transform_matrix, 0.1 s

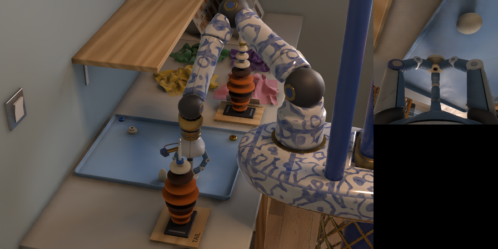R 378 54 35, 0 -1 -100, 26 -97 1, 16, tips 0 -16 132, 14 8 131, -14 8 132. Base. Camera -99 1492 1184, 27 -80 -54, -95 -32 -1
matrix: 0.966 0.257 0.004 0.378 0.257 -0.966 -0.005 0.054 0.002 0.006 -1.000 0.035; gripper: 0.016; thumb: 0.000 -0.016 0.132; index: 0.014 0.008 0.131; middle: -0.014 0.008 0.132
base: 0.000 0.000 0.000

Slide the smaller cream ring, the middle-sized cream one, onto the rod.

matrix: 0.966 0.257 0.002 0.376 0.257 -0.966 -0.005 0.054 0.000 0.006 -1.000 0.045; gripper: 0.002; thumb: 0.000 -0.011 0.129; index: 0.007 0.003 0.127; middle: -0.006 0.003 0.127
